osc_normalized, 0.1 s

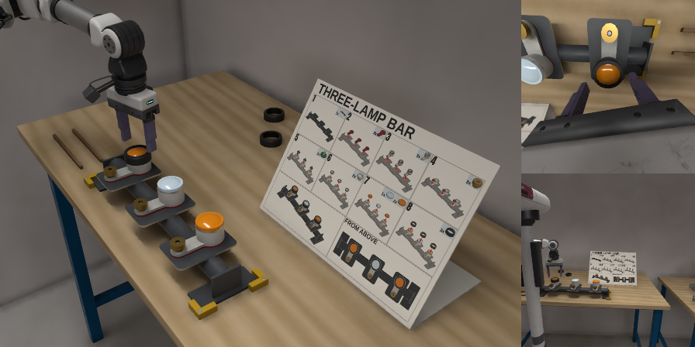R 583 -74 128, 0 -1 -100, -25 97 -1, 72. Base. Camera 179 -1072 711, 50 68 -54, 80 -59 -1

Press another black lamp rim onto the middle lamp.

[0.114, 0.007, 0.012, 0.000, 0.000, 0.000, -0.41, 0.000, 0.000, 0.000]
